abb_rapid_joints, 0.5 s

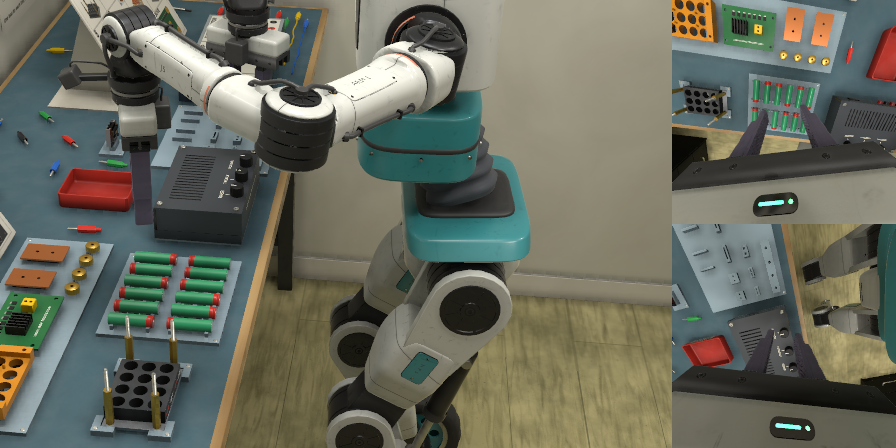R joints 92 15 -86 116 94 -93 37, 318 -5 139, 0 1 -100, -90 44 0, 38. L joints 99 60 -91 105 96 -95 -122, 443 299 161, 0 0 -100, 22 -98 0, 60. Torso joints 341. Base. Camera 178 1660 984, -1 -85 -53, -100 -1 4
T_ROB_R: MoveAbsJ [92.2,15.4,-85.6,116.0,93.8,-93.3,36.7], vmax, fine, tool0;
T_ROB_R: g_MoveTo 37.7;
T_ROB_L: MoveAbsJ [98.7,59.7,-90.9,105.4,96.0,-95.3,-121.6], vmax, fine, tool0;
T_ROB_L: g_MoveTo 60.0;
Set_torso [340.6];
Set_base [0.0,0.0,0.0];

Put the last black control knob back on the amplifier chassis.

T_ROB_R: MoveAbsJ [94.5,32.3,-79.2,130.6,101.5,-97.3,35.4], vmax, fine, tool0;
